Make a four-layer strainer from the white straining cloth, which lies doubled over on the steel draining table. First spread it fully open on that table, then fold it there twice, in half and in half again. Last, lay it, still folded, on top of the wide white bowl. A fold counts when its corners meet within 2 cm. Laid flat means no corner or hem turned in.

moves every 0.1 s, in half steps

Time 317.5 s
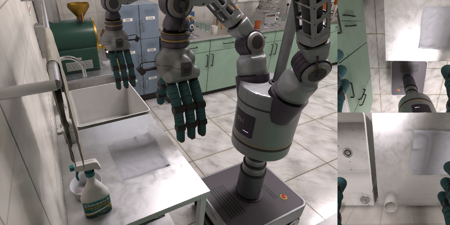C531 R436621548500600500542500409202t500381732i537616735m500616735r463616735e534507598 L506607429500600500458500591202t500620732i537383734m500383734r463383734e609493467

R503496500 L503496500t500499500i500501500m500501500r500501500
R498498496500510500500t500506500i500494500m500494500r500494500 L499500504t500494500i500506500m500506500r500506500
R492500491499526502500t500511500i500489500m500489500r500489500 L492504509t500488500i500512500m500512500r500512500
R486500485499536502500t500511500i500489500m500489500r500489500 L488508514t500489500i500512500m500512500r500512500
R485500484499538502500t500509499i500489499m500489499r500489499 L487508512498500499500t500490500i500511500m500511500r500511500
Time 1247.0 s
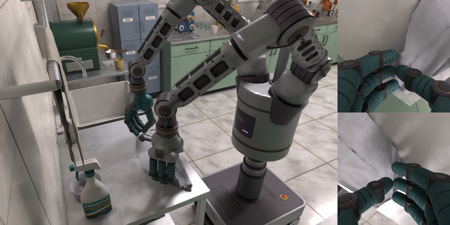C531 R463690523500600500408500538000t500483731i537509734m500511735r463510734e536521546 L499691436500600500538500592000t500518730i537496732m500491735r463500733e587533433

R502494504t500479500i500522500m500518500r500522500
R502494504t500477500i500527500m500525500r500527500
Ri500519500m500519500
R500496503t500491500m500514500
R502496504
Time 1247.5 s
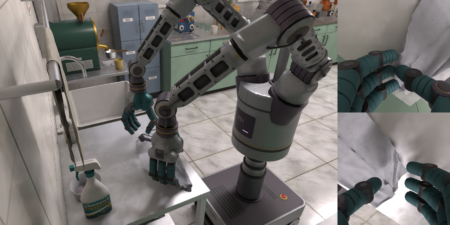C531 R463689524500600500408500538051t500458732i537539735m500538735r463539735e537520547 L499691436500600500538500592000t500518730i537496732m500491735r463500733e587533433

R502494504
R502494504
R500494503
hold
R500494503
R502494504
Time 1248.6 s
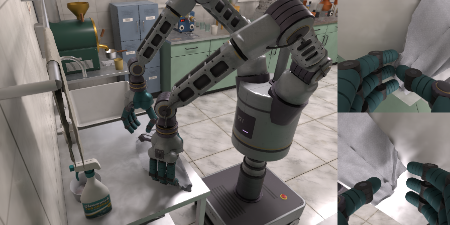C531 R463688525500600500408500538054t500458732i537540735m500540735r463540735e537519548 L499691436500600500538500592000t500518730i537496732m500491735r463500733e587533433

R500494503
hold
hold
hold
hold
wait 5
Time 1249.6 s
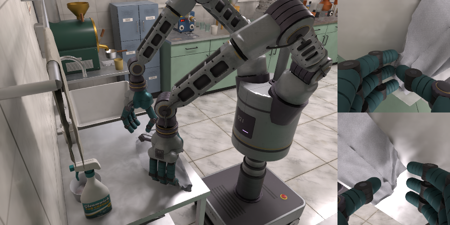C531 R463688525500600500408500538054t500458732i537540735m500540735r463540735e537519548 L499691436500600500538500592000t500518730i537496732m500491735r463500733e587533433

hold
hold
hold
hold
hold
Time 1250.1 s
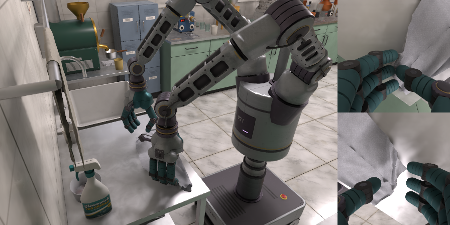C531 R463688525500600500408500538054t500458732i537540735m500540735r463540735e537519548 L499691436500600500538500592000t500518730i537496732m500491735r463500733e587533433

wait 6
R501498498t500504500i500495500m500495500r500495500
R502502494498502499500t500505500
R502504491498504499500i500494500m500495500r500495500
R501506493500504497500t500505500i500496500m500495500r500496500
R502508494t500501500i500499500m500499500r500499500
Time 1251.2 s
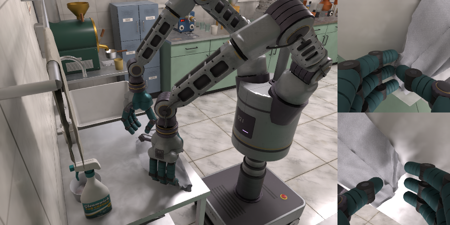C531 R463689524502600499408502540043t500463732i537534735m500534735r463534735e536521547 L499691436500600500538500592000t500518730i537496732m500491735r463500733e587533433

R504510495498502499500t500505499i500497499m500497499r500497499
R501510496t500501500i500499500m500499500r500499500
R501510496498502499500t500504499i500497499m500497499r500498499
R503512497498502499500t500500501i500500501m500499500r500499500e491522486
R503514500t500502500i500499500e491520486
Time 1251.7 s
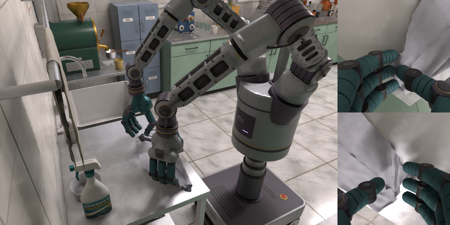C531 R463693522503600499409503542037t500466731i537531734m500531734r463532734e534524545 L499691436500600500538500592000t500518730i537496732m500491735r463500733e587533433

R502518501t500499501i500501501m500501501e488520492 Le497512492
R502518501
R502520501
R502520501
R503518503
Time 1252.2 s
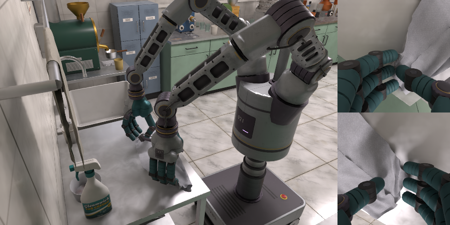C531 R463699522503600499409503542039t500465732i537532735m500532735r463531734e532528544 L499691436500600500538500592000t500518730i537496732m500491735r463500733e588533432

R503514503
R502508501
R502506501
Ri500500499
Ri500501500
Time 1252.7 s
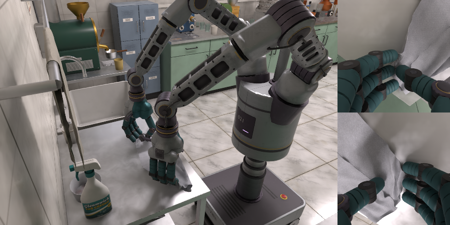C531 R463701522502600499409503542037t500465732i537531734m500531734r463531734e531529544 L499691436500600500538500592000t500518730i537496732m500491735r463500733e588533432

hold
Rm500502501
Ri500502500
Rm500503501
Rt500505500i500497501m500498501r500497501
Rm500497501r500496501
Rt500506500r500496500
Rt500506500i500495500m500496501r500494500
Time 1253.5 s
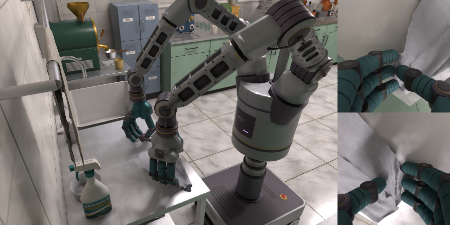C531 R462701522502600499409502542030t500470732i537529735m500528734r463528735e531529544 L499691436500600500538500592000t500518730i537496732m500491735r463500733e588534432

Rt500506500i500494500m500496501r500494500
Rt500506500m500496501r500495500
Rt500506500i500495500m500496501r500495500
Rt500506500i500495500m500496501r500495500
Rt500506500i500495500m500496501r500495500
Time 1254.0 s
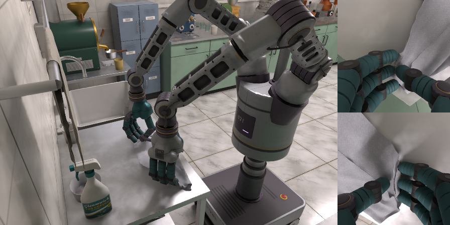C531 R462701522502600499409502542014t500478732i537522735m500520734r463521735e531529544 L499691436500600500538500592000t500518730i537496732m500491735r463500733e588534432

Rt500506500i500495500m500496501r500495500
Rt500506500i500495500m500496500r500495500
Rt500505500i500495500m500496500r500495500
Rt500505500i500495500m500496501r500495500
Rt500505500i500495500m500496501r500495500
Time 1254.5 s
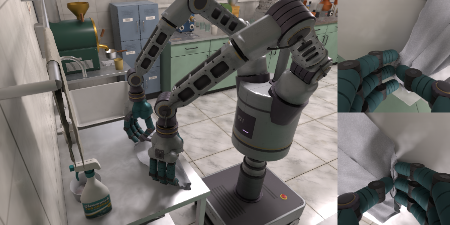C531 R463701522503600499409503542000t500485732i537514735m500514734r463514735e531529544 L499691436500600500538500592000t500518730i537496732m500491735r463500733e588534432

Rt500501500i500495500m500501500r500494500
Ri500495500m500501500r500494500
Ri500495500r500494500
Ri500495500
Rt500505498i500499499m500498500r500499499
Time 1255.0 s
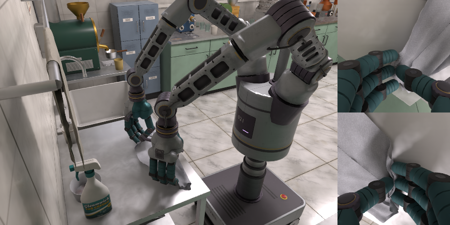C531 R463701522503600499409503542000t500485732i537507735m500514734r463506735e531529544 L499691436500600500538500592000t500519730i537496732m500491735r463500733e588534432

Rt500509497i500498498m500496499r500498498
Rt500512495i500497498m500494498r500496498
hold
Rr500498499
R503504503
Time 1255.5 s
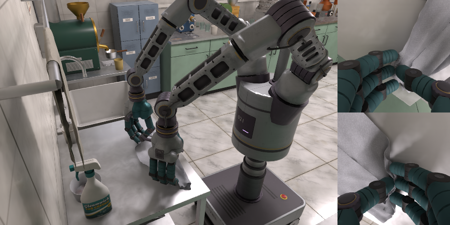C531 R463701522503600499409503542000t500487732i537504733m500514734r463502733e531529544 L499691436500600500538500592000t500519730i537496732m500491735r463500733e588534432

R507504501
R507504501
R508504499
R510504501
R511504499
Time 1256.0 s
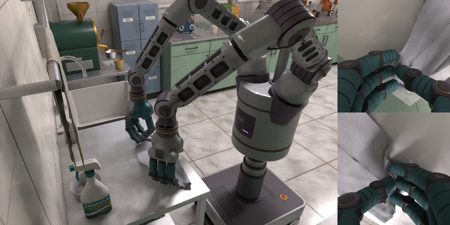C531 R464701521503600499409503542000t500487732i537504733m500515734r463502733e532529543 L499691436500600500538500592000t500519730i537496732m500491735r463500733e588534432

R510504501
R508504499
R508504499500500497500
R510504501
R510504501
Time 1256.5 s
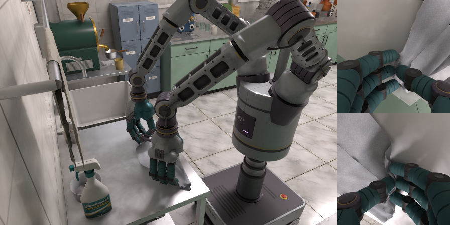C531 R465701521503600499409504542000t500487732i537504733m500515734r463502733e532528543 L499691436500600500538500592000t500519730i537496732m500491735r463500733e588534432

R508504499497500497500
R508504499
R507504501
R507504501500500497500
hold
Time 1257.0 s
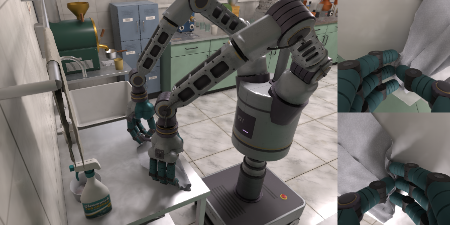C531 R467701520504600498409505542000t500487732i537504733m500515734r463502733e532528544 L499691436500600500538500592000t500519730i537496732m500491735r463500733e588534432

hold
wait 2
R504502501
R504496501
R503488503
R503480503
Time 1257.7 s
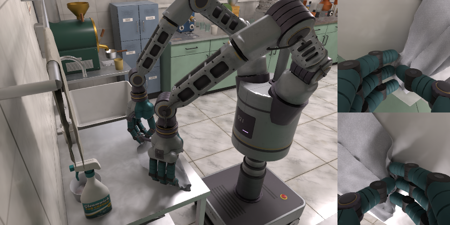C531 R467700520505600498409505542000t500489731i537504733m500516735r463502733e532528544 L499691436500600500538500592000t500519730i537496732m500491735r463500733e588534432

R502472501
R502466501500498503500
R502462501502496504500
R503458503503494505500
R503462500505494507500
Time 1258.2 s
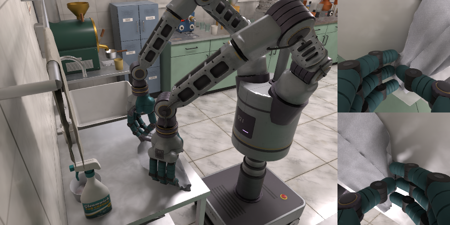C531 R467691520501600499408502539000t500490731i537504733m500517735r463502733e537521545 L499691436500600500538500592000t500519730i537496732m500491735r463500733e588533432

R502476501
hold
R500498503
hold
hold
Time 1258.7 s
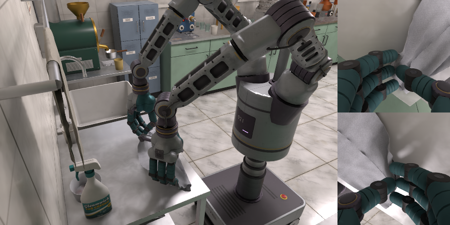C531 R467689520500600500408500538000t500490731i537504733m500517735r463502733e539519544 L499691436500600500538500592000t500519730i537496732m500491735r463500733e588533432

hold
hold
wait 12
R499474507500498500500 L509472502500498500500
R497448513500496500500 L517446502500496500500
R495432515499496502500 L521428503499496502500
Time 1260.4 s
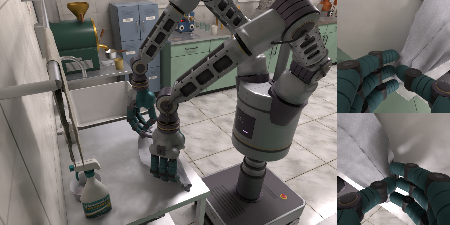C531 R466683521500600500407500536000t500490731i537504733m500517736r463502733e541516546 L501684436500600500536500593000t500519730i537496732m500491735r463500733e590530433

R498432514500496500500 L521430503500496500500
R495436515 L517432502
R492436512501498498500 L516434500501498498500
R494432510 L516432503501498498500e526478501
R498430509 L516428506
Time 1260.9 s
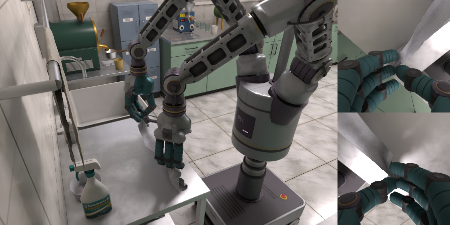C531 R465666524500600500406500534000t500490731i537504733m500517736r463502733e547507552 L505667436499600500534501594000t500519730i537496732m500491735r463500733e600518435

R501428511 L517428504
R501428511 L515426505
R502428513 L512426505
R505428512 L512426505
R509426514 L512426505500500497500
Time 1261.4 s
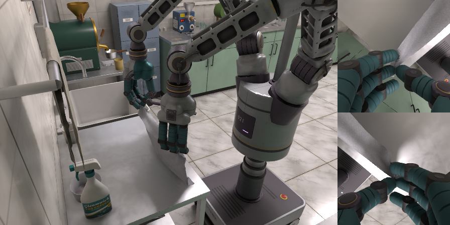C531 R465647527499600499406500535000t500490731i537504733m500517736r463502733e554499559 L509648437499600500534500594000t500519730i537496732m500491735r463500733e609509438

R511424512 L513424506e518484507
R511422512 L512422505
R512422513e524482513 L510420504
R514422515e525482514 L509420505
R514426512 L509426505
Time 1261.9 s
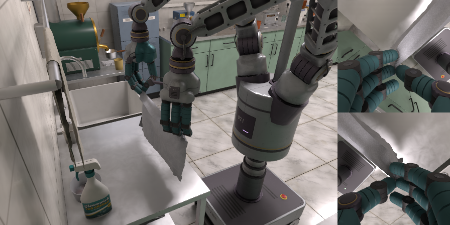C531 R469628530499600499406500535000t500490731i537504733m500517736r463502733e563491566 L511628438499600500534501594000t500519730i537496732m500491735r463500733e617502442

R509450508 L507452504
L504480501
hold
hold
L502498501
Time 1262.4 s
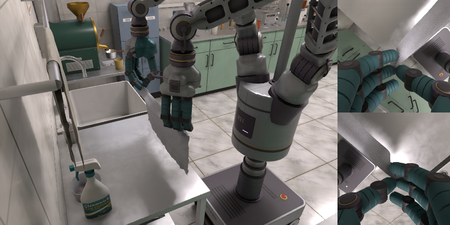C531 R469624530500600500406500534000t500490731i537504733m500517736r463502733e564490568 L512624438500600500534500594000t500519730i537496732m500491735r463500733e619501443

hold
L505494504
hold
hold
hold
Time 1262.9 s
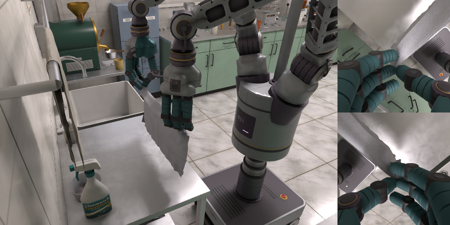C531 R469624530500600500406500534000t500490731i537504733m500517736r463502733e565490568 L512624439500600500534500594000t500519730i537496732m500491735r463500733e619501443

hold
L504496501
hold
hold
hold
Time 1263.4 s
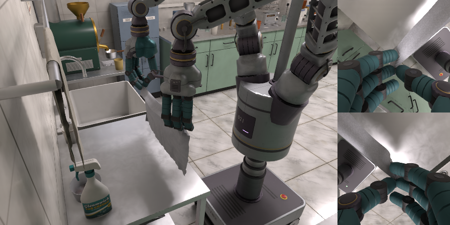C531 R469624530500600500406500534000t500490731i537504733m500517736r463502733e564490568 L512624438500600500534500594000t500519730i537496732m500491735r463500733e619500443

hold
hold
hold
hold
hold
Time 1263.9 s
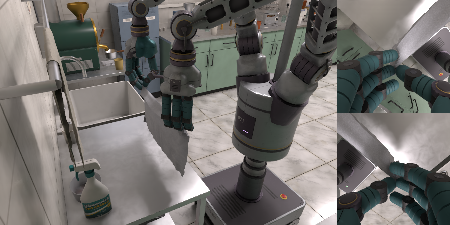C531 R469624530500600500406500534000t500490731i537504733m500517736r463502733e564490568 L512624438500600500534500594000t500519730i537496732m500491735r463500733e619500443

hold
hold
hold
hold
hold
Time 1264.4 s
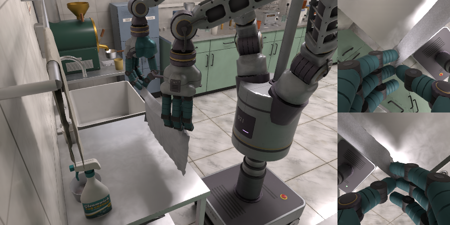C531 R469624530500600500406500534000t500490731i537504733m500517736r463502733e564490568 L512624438500600500534500594000t500519730i537496732m500491735r463500733e619500443

hold
hold
hold
hold
hold
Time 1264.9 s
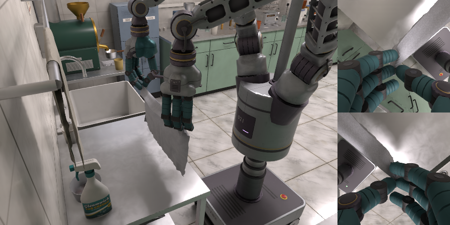C531 R469624530500600500406500534000t500490731i537504733m500517736r463502733e564490568 L512624438500600500534500594000t500519730i537496732m500491735r463500733e619500443

hold
hold
hold
hold
R538496520 L538498520
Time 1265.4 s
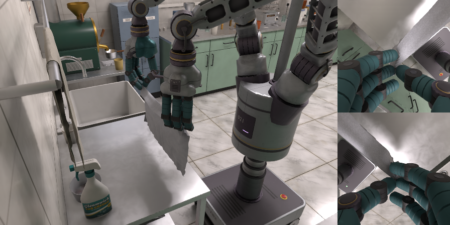C531 R470624530500600500406500534000t500490731i537504733m500517736r463502733e564490568 L512624439500600500534500594000t500518730i537496732m500491735r463500733e619500443

R575498536 L575498539
R595496546 L594496547
R591494545 L590492546
R575500536 L575500539
R562504530 L563506531
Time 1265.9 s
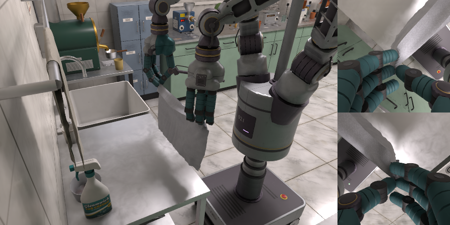C531 R491624540499600499406499535000t500490731i537504733m500517736r463502733e578481583 L534625449498600499534502594000t500518730i537496732m500491735r463500733e636491450

R551506526 L553506525
R547506522 L547506522
R537508519 L537510519
R528518514e502500491 L529520515
R521544510e490506472 L521544510
